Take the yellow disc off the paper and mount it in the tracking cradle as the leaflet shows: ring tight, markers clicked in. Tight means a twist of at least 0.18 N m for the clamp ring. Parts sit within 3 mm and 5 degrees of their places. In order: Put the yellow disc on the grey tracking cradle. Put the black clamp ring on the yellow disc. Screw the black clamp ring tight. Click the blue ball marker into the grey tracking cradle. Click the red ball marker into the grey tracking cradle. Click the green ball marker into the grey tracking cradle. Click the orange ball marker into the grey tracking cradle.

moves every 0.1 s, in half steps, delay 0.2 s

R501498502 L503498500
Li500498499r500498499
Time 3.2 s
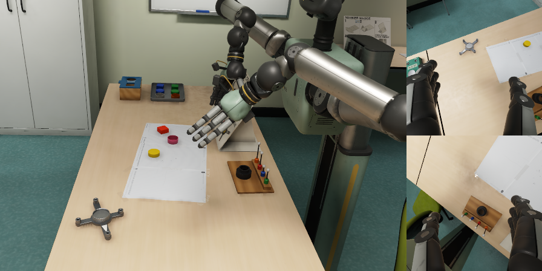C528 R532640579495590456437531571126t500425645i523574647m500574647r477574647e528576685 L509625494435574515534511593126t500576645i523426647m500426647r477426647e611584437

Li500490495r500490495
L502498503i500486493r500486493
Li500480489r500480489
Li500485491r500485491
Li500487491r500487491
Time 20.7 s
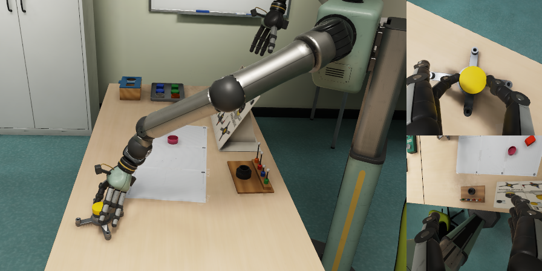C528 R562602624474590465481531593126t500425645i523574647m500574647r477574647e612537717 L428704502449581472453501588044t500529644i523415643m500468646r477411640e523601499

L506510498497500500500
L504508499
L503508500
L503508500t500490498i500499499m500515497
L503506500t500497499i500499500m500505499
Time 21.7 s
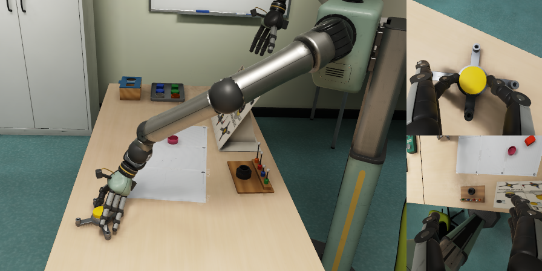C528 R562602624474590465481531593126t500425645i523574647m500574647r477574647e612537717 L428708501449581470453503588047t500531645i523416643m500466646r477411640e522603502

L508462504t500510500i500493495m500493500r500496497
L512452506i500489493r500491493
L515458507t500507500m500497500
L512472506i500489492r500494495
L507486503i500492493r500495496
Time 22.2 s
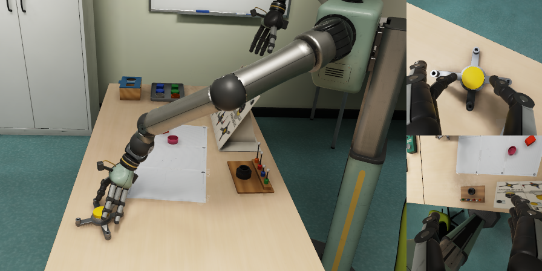C528 R562602624474590465481531593126t500425645i523574647m500574647r477574647e612537717 L430700502449581470453503588061t500539645i523410639m500460646r477408638e523599497

Li500493494r500490492
Li500495495
Lr500492493
L504496502
hold
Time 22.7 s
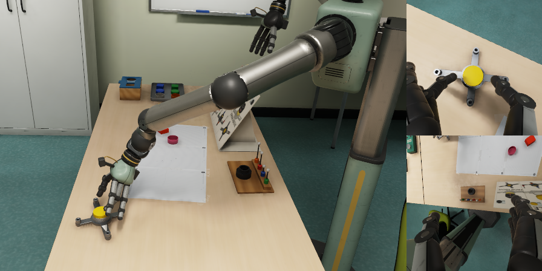C528 R562602624474590465481531593126t500425645i523574647m500574647r477574647e612537717 L431698502449581470453503588063t500540645i523399630m500460646r477400631e524597494

Lt500502501i500500501m500499501r500499499
Lt500511503i500507506m500491503r500505504
Lt500520504i500518513m500483503r500516511
Lt500527501i500525515m500472500r500517511
Lt500524499i500522512m500474498r500519510
Lt500517497r500511504
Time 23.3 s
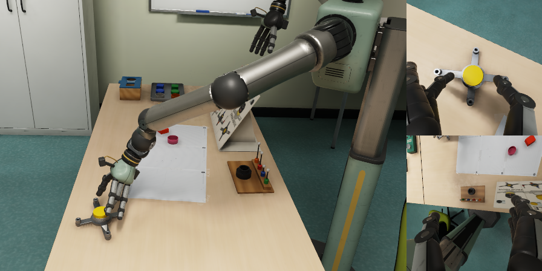C528 R562602624474590465481531593126t500425645i523574647m500574647r477574647e612537717 L431698503449581470453503588087t500553648i523408637m500448649r477411640e524597494

Lt500510497i500506503
Lt500507498r500500498
Lt500504498
L511490505500502500500t500498499i500504500m500504499r500502499
L523478511500506497500t500492500i500507500m500507500r500507500
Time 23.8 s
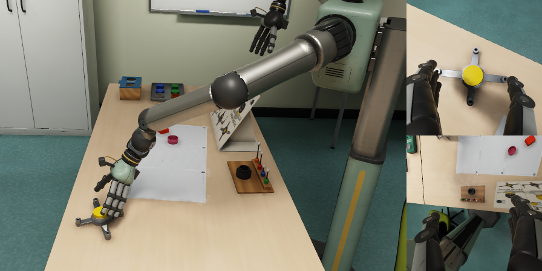C528 R562602624474590465481531593126t500425645i523574647m500574647r477574647e612537717 L431698503449581470453503588126t500575645i523426647m500426647r477427647e524597494

L542468521501510494500t500490500i500510500m500509500r500510500
L563468536500514490500t500489500i500510500m500510500r500510500
L581476548501518487500t500491500i500510500m500511500r500510500
L591490555499520486500t500493500i500511500m500511500r500511500
L595500557501520484500t500494500i500511500m500510500r500511500
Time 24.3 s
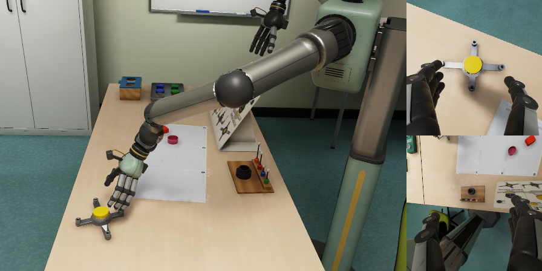C528 R562602624474590465481531593126t500425645i523574647m500574647r477574647e612537717 L441693509451584475461505592108t500564645i523438647m500438647r477438647e528591486

L595504557501520484500t500494500i500511500m500511500r500511500
L596504559501520484500t500493500i500511500m500511500r500511500
L598504560501520484500t500493500i500504500m500504500r500505500
L596504559501520484500t500492500i500504500m500504500r500505500
L596504559501520484500t500491500i500503500m500503500e493500507
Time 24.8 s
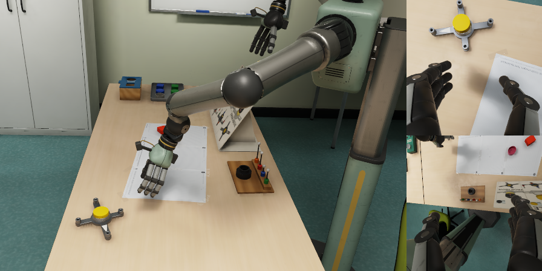C528 R562602624474590465481531593126t500425645i523574647m500574647r477574647e612538717 L464694523459590483478508597086t500556646i523452647m500452647r477452647e530590482

L598504558501520484500t500501500i500501500m500501500r500502500
L596504559501520484500t500497500i500504500m500504500r500504500
L598506558500520483500t500499499i500501500m500501500r500501500
L595504557501520484500t500495499
L595504557501520484500t500499500i500501500m500501500
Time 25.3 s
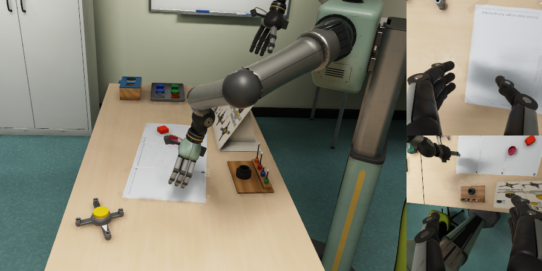C528 R562602624474590465481531593126t500425645i523574647m500574647r477574647e612538717 L490696540469595491498509600076t500550646i523456647m500456647r477457647e529591483

L596504559501520484500t500494500i500503500m500503500r500503500
L598506560501520484500t500499500i500500499m500500499r500499500
L596506559501520484500t500498500i500501500m500501500r500501500
L596504559501520484500i500498500m500498500r500498500e476524556
L595504557501520484500i500499500m500499500r500499500
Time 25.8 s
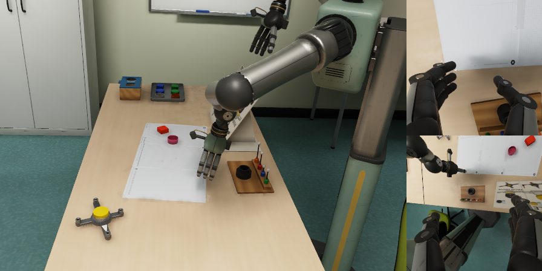C528 R562602624474590465481531593126t500425645i523574647m500574647r477574647e612537717 L516698556482598497518507598068t500545645i523459647m500459647r477459647e525597491

L592504557501520484500e477522568
L591506555501518484500e476516576
L578504547501516487500e480510571
L559502534500512490500e483502559
L533500518501508494500e488492538
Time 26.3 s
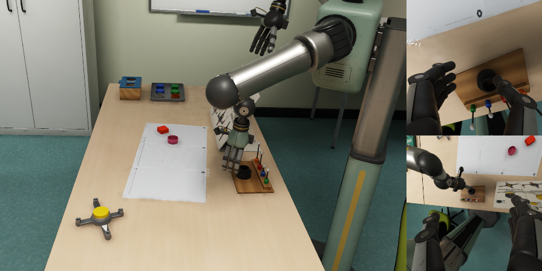C528 R562602624474590465481531593126t500425645i523574647m500574647r477574647e612538717 L543700573497600500538501593069t500545645i523458647m500458647r477458647e518603512

L515500507e494494516
hold
hold
L502498499
L503506498
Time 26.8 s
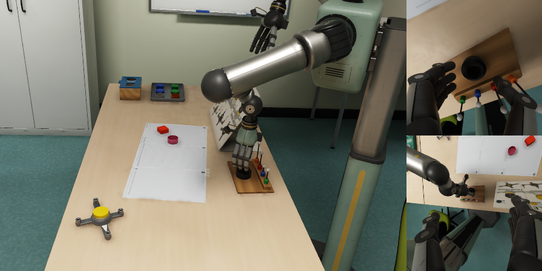C528 R562602624474590465481531593126t500425645i523574647m500574647r477574647e612537717 L549700577500600500542500591069t500545645i523458647m500458647r477458647e517602517

L505522496
L505534496
L503538498
L503536498t500497500i500503500m500503500r500503500
L503530498t500498500i500501500m500501500r500501500
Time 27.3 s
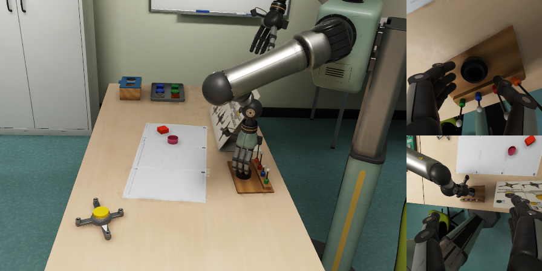C528 R562602624474590465481531593126t500425645i523574647m500574647r477574647e612538717 L550706576500600500542500591069t500545645i523458647m500458647r477458647e518606517

L504522499t500494500i500503500m500503500r500503500
Lt500498500i500501500m500501500r500501500
Lt500497500i500502500m500502500r500502500
Lt500500499i500501500m500501500r500501500
Lt500497500i500503500m500503500r500503500
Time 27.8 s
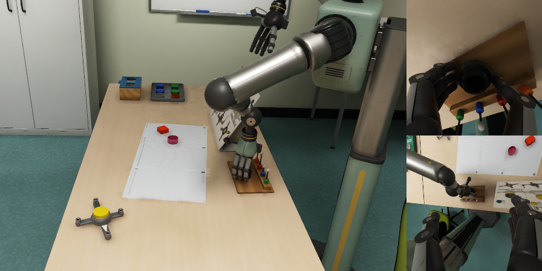C528 R562602624474590465481531593126t500425645i523574647m500574647r477574647e612538717 L550712576500600500542500591064t500541645i523460647m500460647r477460647e520609517

Lt500495500i500505500m500505500r500505500
Li500505500m500505500r500505500
Lt500495500i500505500m500505500r500505500
Lt500499500i500501500m500501500r500501500
Lt500495499i500501499m500503499r500501499
Lt500491498i500503499m500505499r500503499
Lt500489498i500504499m500507499r500504499
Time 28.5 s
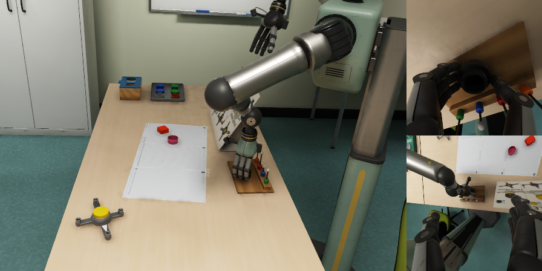C528 R562602624474590465481531593126t500425645i523574647m500574647r477574647e612538717 L550712576500600500542500591057t500538645i523466647m500463647r477466647e520608517

hold
Lt500490499i500505500m500511499r500504500
hold
Li500506500m500512499r500503500
Lt500490498
L500492500
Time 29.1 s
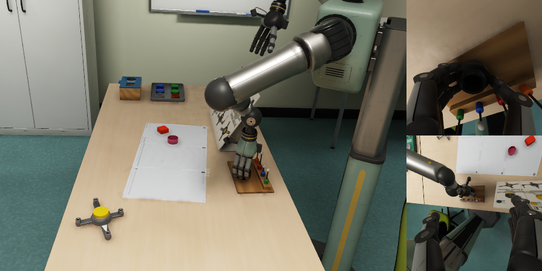C528 R562602624474590465481531593126t500425645i523574647m500574647r477574647e612538717 L550712576500600500542500591055t500535645i523468646m500462647r477471646e520608517

L500478500
L502456499
L500432497
L500420497e477450509
L499420498e471432521
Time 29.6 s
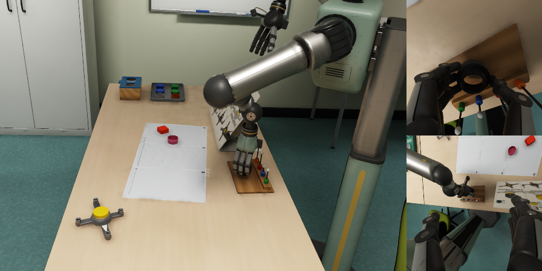C528 R562602624474590465481531593126t500425645i523574647m500574647r477574647e612538717 L550703576500600500542500591054t500535645i523468647m500463647r477472646e518604516

L502430499e471428525
L502450499e479436525
L502472499e488460518
hold
L503498498
